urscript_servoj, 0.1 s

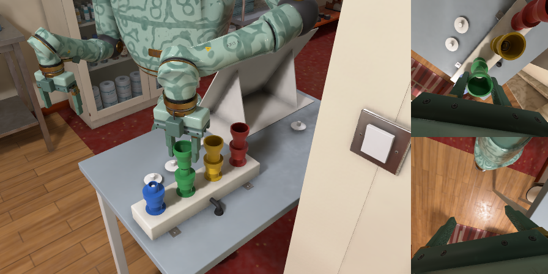R joints 2 -2 3 118 69 -160 67, 332 -250 84, 0 0 -100, 0 100 0, 110. L joints 78 41 -90 85 108 -95 73, 504 243 165, 0 0 -100, 2 100 0, 47. Torso joints 439. Base. Camera 1072 511 675, -75 -28 -60, -35 94 -1
servoj([0.0340, -0.0338, 0.0500, 2.0650, 1.1960, -2.7935, 1.1654]) # right
rq_move(0) # right
servoj([1.3600, 0.7126, -1.5719, 1.4899, 1.8807, -1.6561, 1.2700]) # left
rq_move(146) # left
set_torso([0.439])
set_base([0.000, 0.000, 0.0000])

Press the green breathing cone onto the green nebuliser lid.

servoj([1.3346, 0.7058, -1.5719, 1.4761, 1.8512, -1.6294, 1.2553]) # left
rq_move(167) # left
set_base([0.000, 0.000, 0.0001])
